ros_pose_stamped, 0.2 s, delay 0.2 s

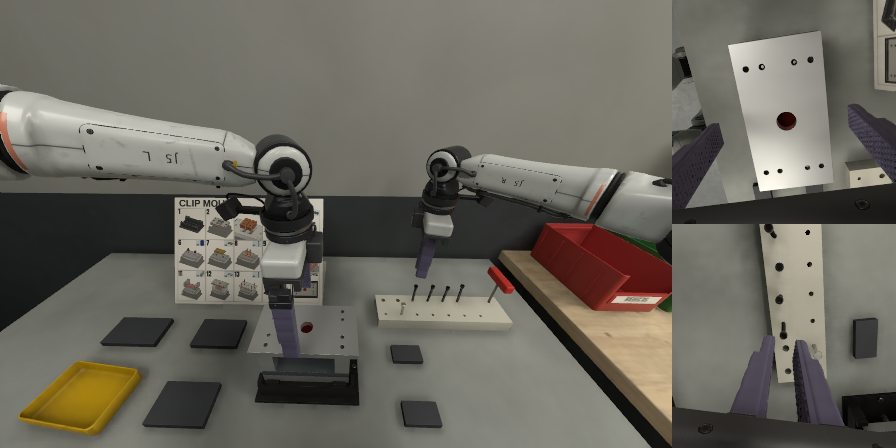R 574 -215 149, 0 0 -100, -96 27 0, 19. L 421 61 192, 0 0 -100, 100 -4 0, 128. Base. Camera 160 -1 527, 86 -1 -51, -1 -100 0
right_pose: {position: {x: 0.5739, y: -0.2149, z: 0.1485}, orientation: {x: -0.602, y: 0.798, z: 0.000, w: 0.001}}
right_gripper: {position: 0.0195}
left_pose: {position: {x: 0.4209, y: 0.0615, z: 0.1920}, orientation: {x: -0.719, y: -0.694, z: 0.000, w: 0.003}}
left_gripper: {position: 0.1280}
base: {forward: 0.0000, left: 0.0000, turn_left: 0.000}

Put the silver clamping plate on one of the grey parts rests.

right_pose: {position: {x: 0.5738, y: -0.2147, z: 0.1486}, orientation: {x: -0.602, y: 0.798, z: 0.000, w: 0.001}}
left_pose: {position: {x: 0.4218, y: 0.0504, z: 0.1787}, orientation: {x: -0.720, y: -0.694, z: 0.000, w: -0.001}}
base: {forward: 0.0001, left: 0.0000, turn_left: 0.000}
